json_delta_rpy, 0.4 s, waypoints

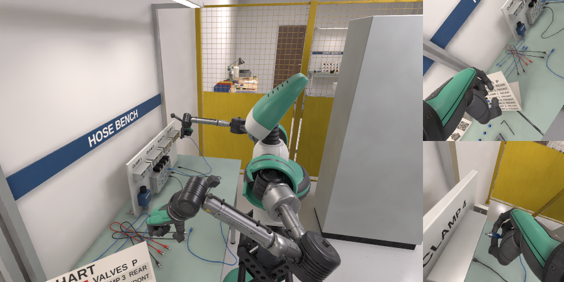R 597 -545 225, 36 0 -93, -8 -100 -3, 0, tips 14 36 105, 20 56 108, 6 46 63, -10 43 55, -22 42 51. L 290 482 380, 0 0 -100, -91 42 0, 10, tips 17 -29 107, 18 -65 108, 6 -44 74, -10 -40 66, -21 -39 60. Base. Camera 77 950 886, 18 -90 -40, -98 -20 -1

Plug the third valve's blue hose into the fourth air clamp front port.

{"right": {"position": {"x": 7.5, "y": 0.8, "z": -0.4}, "rotation": {"roll": 0.0, "pitch": 0.2, "yaw": 0.0}, "thumb": {"thumb_x": 1.4, "thumb_y": 6.9, "thumb_z": -3.9}, "index": {"index_x": 0.7, "index_y": -8.2, "index_z": -5.0}, "middle": {"middle_x": 0.0, "middle_y": 0.0, "middle_z": 0.1}, "ring": {"ring_x": 0.4, "ring_y": 0.6, "ring_z": 0.1}, "little": {"little_x": 0.4, "little_y": 0.0, "little_z": 0.3}}, "left": {"position": {"x": 0.0, "y": 0.1, "z": 0.0}, "thumb": {"thumb_x": -0.1, "thumb_y": 0.2, "thumb_z": -0.7}, "index": {"index_x": -0.5, "index_y": 0.2, "index_z": 0.2}, "middle": {"middle_x": -0.1, "middle_y": 0.0, "middle_z": 0.4}, "ring": {"ring_x": -0.8, "ring_y": 0.1, "ring_z": 0.2}, "little": {"little_x": 0.5, "little_y": -0.6, "little_z": -0.3}}, "base": {"forward": -0.1, "left": 0.0, "turn_left": 0.0}}
